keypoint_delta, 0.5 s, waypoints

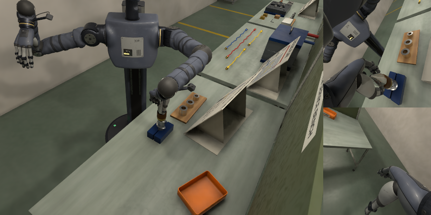R -570 553 934, 0 100 0, 5 0 -100, 96, tips 15 -12 123, 21 106 124, 4 106 125, -13 107 122, -28 104 102. L 36 666 749, -1 100 0, 23 1 -97, 39, tips 15 -19 124, 24 -74 126, 7 -73 125, -10 -41 66, -21 -39 59. Base. Camera 838, 3 66 75, 100 -5 0

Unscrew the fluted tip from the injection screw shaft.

R500499500 L501499500493499519511500479t501492499i500509499m499507499r500500500l500500500 B500500500
